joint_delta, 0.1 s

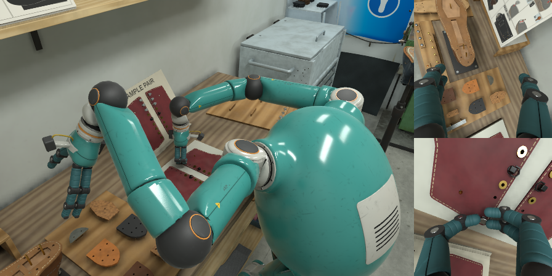R joints 118 7 -75 67 -91 89 127, 441 184 849, 0 0 -100, -73 68 0, 7, tips 0 -13 129, 12 10 130, -12 12 131. L joints 117 146 -62 119 -94 104 -5, 244 625 1129, 20 54 -82, 98 -7 19, 126, tips 0 75 145, 12 -74 147, -12 -74 147. Torso joints 392. Base. Camera -338 676 1611, 64 -50 -58, -62 -79 0

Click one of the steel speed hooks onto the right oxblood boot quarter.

R500500500500500500500508t500495501i500505500m500505500 B500500500
